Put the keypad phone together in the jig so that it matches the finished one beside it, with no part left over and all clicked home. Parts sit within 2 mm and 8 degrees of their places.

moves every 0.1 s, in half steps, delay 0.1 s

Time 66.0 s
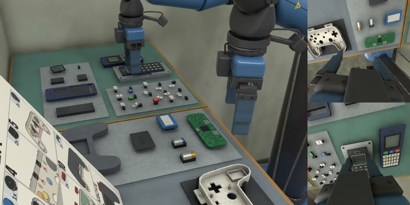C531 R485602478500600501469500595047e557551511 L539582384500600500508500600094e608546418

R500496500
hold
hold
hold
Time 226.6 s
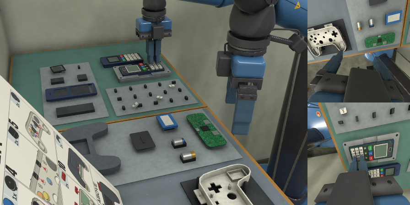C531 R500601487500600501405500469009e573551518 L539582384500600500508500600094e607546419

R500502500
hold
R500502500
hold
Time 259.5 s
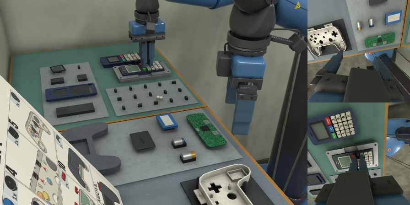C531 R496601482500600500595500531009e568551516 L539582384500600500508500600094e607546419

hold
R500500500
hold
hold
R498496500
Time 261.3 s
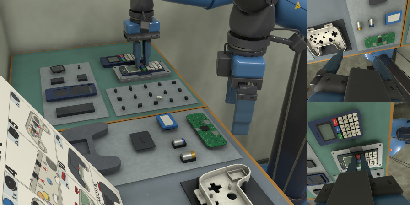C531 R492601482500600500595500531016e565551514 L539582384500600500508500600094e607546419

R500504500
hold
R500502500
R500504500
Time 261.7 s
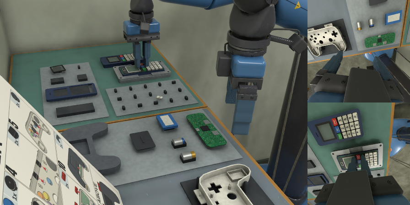C531 R492602482500600500595500531016e564551514 L539582384500600500508500600094e607546419

R500506500
hold
R502508502
hold
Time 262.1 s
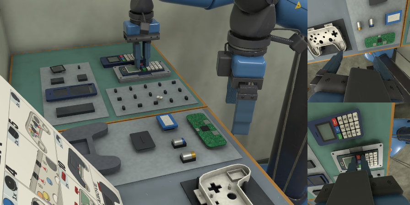C531 R492602482500600499595500531016e564551514 L540582384500600500508500600094e607546419

R500510500
R500512500
R500500500
hold
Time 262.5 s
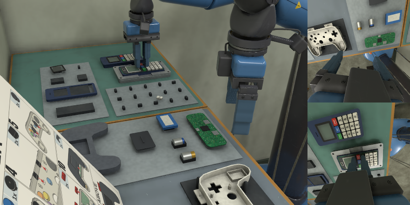C531 R492602482500600499595500531016e564551514 L540582384500600500508500600094e608546419

hold
hold
hold
hold
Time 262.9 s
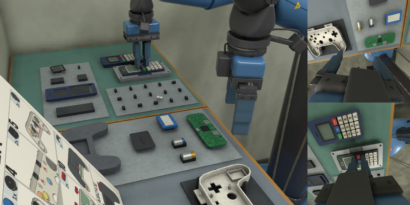C531 R492602482501600500595500531016e564551514 L539582384500600500508500600094e607546418

R503492493
R505482485500496500500
R510486469500484500500
R513494456500474500500
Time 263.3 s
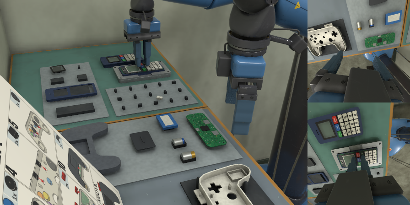C531 R493599480500600500594500534016e564551514 L539582384500600500508500600094e607546418

R514498452500470500500
R514500450500470500500
R516500449500470500500
R516498449498470500500
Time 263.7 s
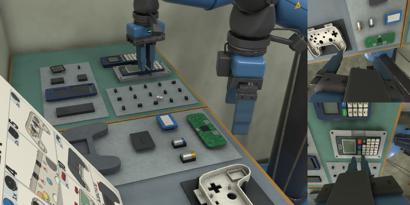C531 R496599469500600500584500555016e561551512 L539582384500600500508500600094e607546418

R514498450498470500500
R514500450500470500500
R516500449500470500500
R516500451500470498500
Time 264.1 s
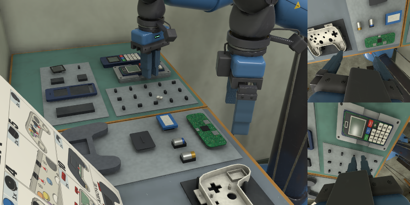C531 R499599458500600500569500573016e559551509 L539582384500600500508500600094e607546418

R514500452500470498500
R514500452498470500500
R514504454498468500500
R513510458500470500500
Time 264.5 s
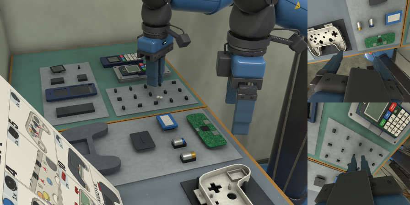C531 R502599447500600500550500587016e556550505 L539582384500600500508500600094e607546418

R507520476500482500500
R502526491
R502518500
R500506502
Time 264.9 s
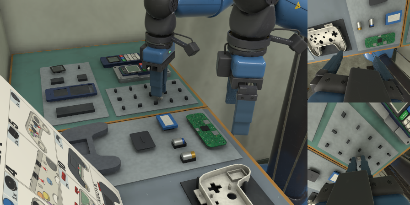C531 R504604442500600500539500592016e555550503 L539582384500600500508500600094e608546418

hold
hold
hold
R500500500
R500502500
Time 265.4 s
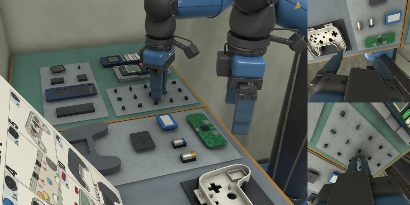C531 R504604442500600500539500592016e555550503 L539582384500600500508500600094e607546419

R500504500
R500506500
hold
R498502500
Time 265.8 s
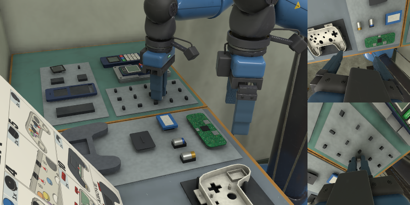C531 R504605442500600500539500592016e555550503 L539582384500600500508500600094e607546419

hold
R500500500
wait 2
R500500500500500500497
hold
R500498500
hold
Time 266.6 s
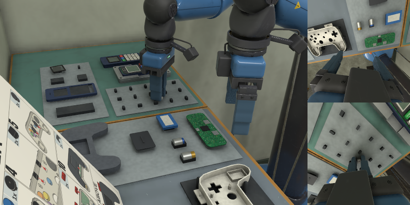C531 R504606442500600500539500592016e555550503 L539582384500600500508500600094e607546419

hold
R500500500500500500497
hold
R500500500500500500497
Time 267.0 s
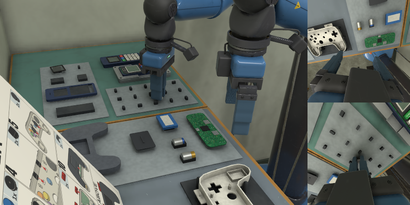C531 R504606442500600500539500592010e555550503 L539582384500600500508500600094e607546419

hold
hold
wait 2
R502486502500498500500
R502472502500496500500
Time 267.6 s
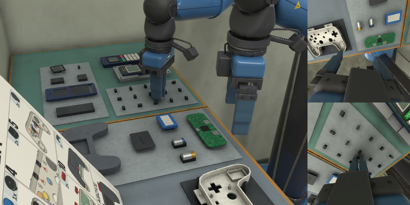C531 R504604442500600500539500592009e555550503 L539582384500600500508500600094e608546418

R500472502500484500500
R499478504500472500500
R496484511500468500500
R495490515500468500500
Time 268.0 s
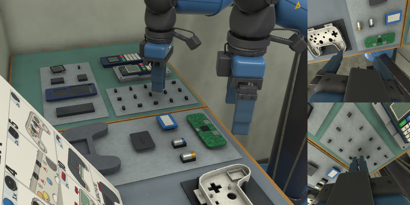C531 R503599444500600500522500598009e555550504 L539582384500600500508500600094e608546418

R496496519500468500500
R496498521500468500500
R496500521500468500500
R496500521502468500500
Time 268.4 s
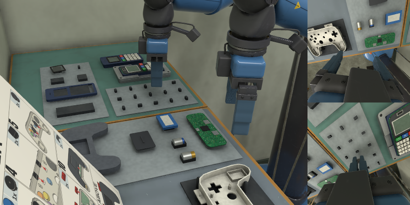C531 R502599448500600500497500600009e557550506 L539582384500600500508500600094e608546418

R496500519502468500500
R494500520500468500500
R495500522500468500500
R496500521500468500500
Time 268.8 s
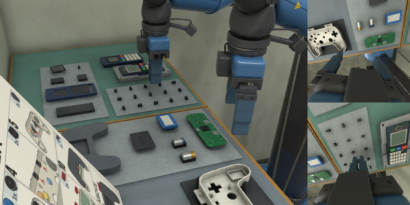C531 R501599453500600500472500596009e558551508 L539582384500600500508500600094e608546418

R496500521500468500500
R496498519500468500500
R496498519500468500500
R496500521500468500500
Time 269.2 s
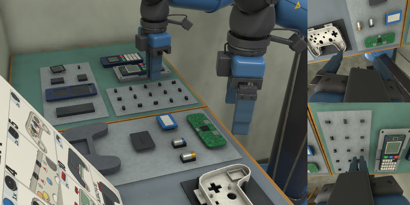C531 R500599457500600500449500586009e559551510 L539582384500600500508500600094e608546418

R496500521500468500500
R495500522500468502500
R496500521500468502500
R496500521502468500500
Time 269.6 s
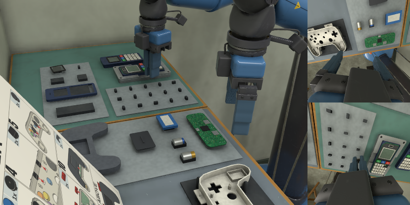C531 R499599462500600500429500570009e561551512 L539582384500600500508500600094e608546418

R495500522502468500500
R494500520500468500500
R496498519500468500500
R498498521500468500500
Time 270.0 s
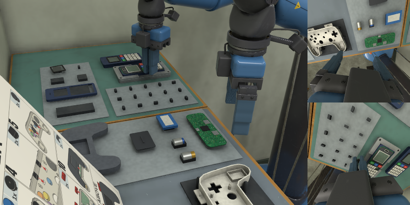C531 R498599466500600500413500550009e562551513 L539582384500600500508500600094e608546418

R496500521500468500500
R496500521500468500500
R496500521500468500500
R496500521500470500500
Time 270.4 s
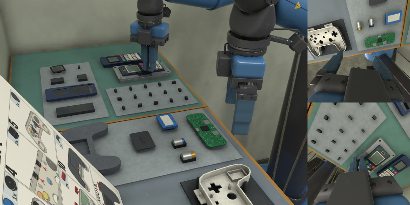C531 R497599471500600500404500527009e564551514 L539582384500600500508500600094e608546418

R496500519500468500500
R496500521500468502500
R496498521500468502500
R496498521502468500500
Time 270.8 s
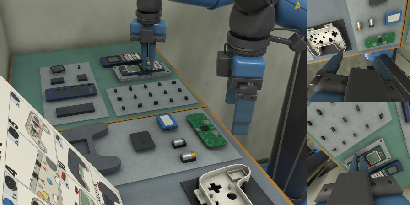C531 R496599476500600500400500502009e566551515 L539582384500600500508500600094e608546418

R496500519502468500500
R494500520500468500500
R495500522500468500500
R496500521500470500500
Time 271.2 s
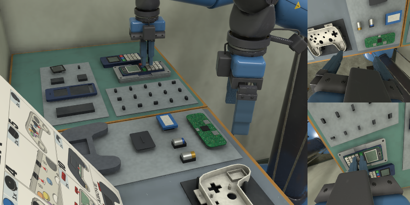C531 R495599480500600500403500477009e566551515 L539582384500600500508500600094e608546418

R496506521500482500500
R496510521500494500500
R499508513
hold
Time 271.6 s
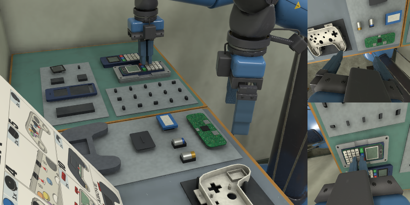C531 R495600484500600500405500469009e568551516 L539582384500600500508500600094e608546418

hold
hold
hold
R498500502
R498502502
